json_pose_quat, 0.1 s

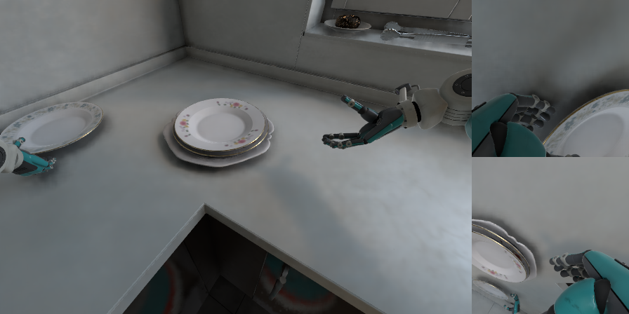R 394 -260 123, 58 81 7, -16 19 -97, 63, tips 10 -8 81, 14 69 82, 3 70 83, -8 70 80, -19 69 68. L 527 349 40, 96 25 -14, 14 3 99, 44, tips 10 -4 82, 14 -58 82, 3 -58 83, -8 -58 81, -18 -58 72. Head -12 45. Camera 140 -18 328, 69 -15 -71, -21 -98 0
{"right": {"position": [0.394, -0.260, 0.123], "rotation": [0.717, -0.622, 0.285, -0.136], "gripper": 0.063, "thumb": [0.010, -0.008, 0.081], "index": [0.014, 0.069, 0.082], "middle": [0.003, 0.070, 0.083], "ring": [-0.008, 0.070, 0.080], "little": [-0.019, 0.069, 0.068]}, "left": {"position": [0.527, 0.349, 0.040], "rotation": [0.398, 0.463, 0.597, 0.520], "gripper": 0.044, "thumb": [0.010, -0.004, 0.082], "index": [0.014, -0.058, 0.082], "middle": [0.003, -0.058, 0.083], "ring": [-0.008, -0.058, 0.081], "little": [-0.018, -0.058, 0.072]}, "head": [-0.211, 0.785]}

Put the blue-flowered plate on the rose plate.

{"left": {"position": [0.534, 0.352, 0.040], "ring": [-0.008, -0.057, 0.081]}}
